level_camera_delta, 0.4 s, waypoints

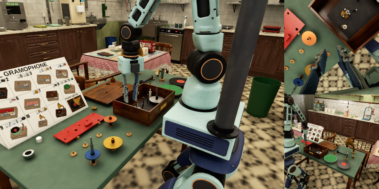R -40 373 774, 0 100 1, 88 0 47, 30. Base. Camera 530, 1 42 91, 100 -3 0

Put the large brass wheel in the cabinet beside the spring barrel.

R445527354499445500500 B500500500
